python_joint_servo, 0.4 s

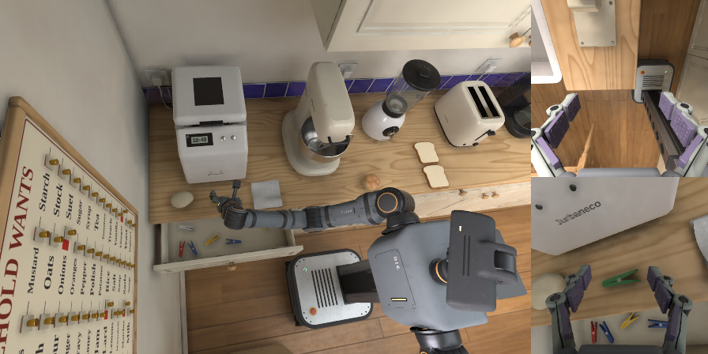R joints 37 6 82 -34 -105 -86, 598 -395 950, 11 -61 -78, -92 23 -31, 80. L joints 0 136 118 132 -70 20, 402 338 1118, 0 0 -100, 0 -100 0, 106. Torso joints 701. Camera 618 -13 2055, -16 -37 -91, -98 15 12
right.servo_j([0.640, 0.106, 1.423, -0.587, -1.833, -1.504])
right.gripper.move(0.080)
left.servo_j([-0.001, 2.372, 2.056, 2.310, -1.227, 0.352])
left.gripper.move(0.106)
torso.move(0.701)

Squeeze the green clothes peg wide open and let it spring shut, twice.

right.servo_j([0.640, 0.194, 1.473, -0.352, -1.904, -1.201])
left.servo_j([-0.001, 2.373, 2.056, 2.311, -1.227, 0.352])
